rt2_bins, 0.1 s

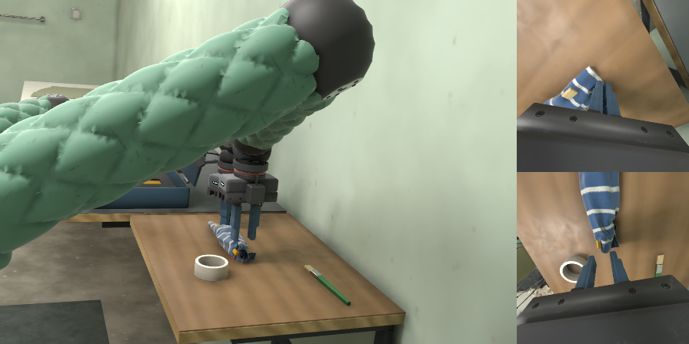R 693 166 65, 0 0 -100, 100 1 0, 26. L 741 370 15, -1 0 -100, 87 50 0, 3. Camera 215 -846 476, 43 87 -24, 90 -41 11

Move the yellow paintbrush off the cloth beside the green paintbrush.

0 127 130 124 128 128 128 175 128 128 128 128 128 128 240
